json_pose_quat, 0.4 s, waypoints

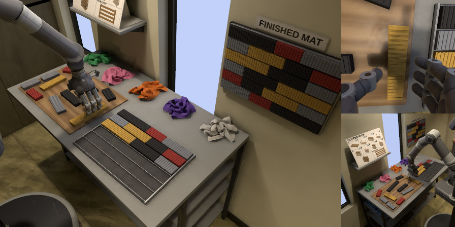R 538 116 74, 2 -8 -100, 21 -97 9, 60, tips 0 -43 176, 30 40 178, 0 41 178, -30 41 178. Base. Camera 292 -976 955, 42 62 -66, 83 -55 1
{"arm": {"position": [0.538, 0.116, 0.074], "rotation": [0.043, 0.993, 0.108, 0.004], "gripper": 0.060, "thumb": [0.000, -0.043, 0.176], "index": [0.030, 0.040, 0.178], "middle": [0.000, 0.041, 0.178], "ring": [-0.030, 0.041, 0.178]}, "base": [0.000, 0.000, 0.000]}

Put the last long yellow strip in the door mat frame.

{"arm": {"position": [0.534, 0.116, 0.046], "rotation": [0.044, 0.993, 0.107, 0.003], "thumb": [0.000, -0.042, 0.176]}}
